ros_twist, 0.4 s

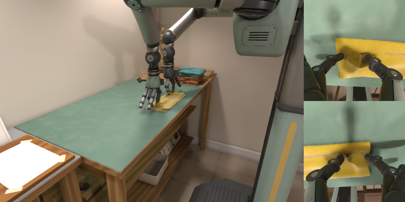R 478 -133 845, -9 0 -100, 0 -100 0, 42, tips 0 -31 145, 23 102 129, 0 29 147, -23 99 132. L 473 86 846, -4 0 -100, 0 -100 0, 42, tips 0 31 145, 23 -103 129, 0 -29 147, -23 -102 129. Base. Camera 42 884 1207, 46 -81 -36, -87 -49 -1

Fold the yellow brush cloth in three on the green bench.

right_twist: {linear: {x: -0.011, y: -0.005, z: 0.055}, angular: {x: 0.01, y: -0.14, z: 0.00}}
right_gripper: {position: 0.042}
right_thumb: {thumb_x: 0.000, thumb_y: 0.000, thumb_z: 0.000}
right_index: {index_x: 0.000, index_y: 0.000, index_z: 0.000}
right_middle: {middle_x: 0.000, middle_y: 0.000, middle_z: 0.000}
right_ring: {ring_x: 0.000, ring_y: 0.000, ring_z: 0.000}
left_twist: {linear: {x: -0.007, y: 0.004, z: 0.056}, angular: {x: 0.00, y: -0.08, z: 0.00}}
left_gripper: {position: 0.043}
left_thumb: {thumb_x: 0.000, thumb_y: 0.000, thumb_z: 0.000}
left_index: {index_x: 0.000, index_y: 0.000, index_z: 0.000}
left_middle: {middle_x: 0.000, middle_y: 0.000, middle_z: 0.000}
left_ring: {ring_x: 0.000, ring_y: 0.000, ring_z: 0.000}
cmd_vel: {linear: {x: 0.000, y: 0.000}, angular: {z: 0.000}}
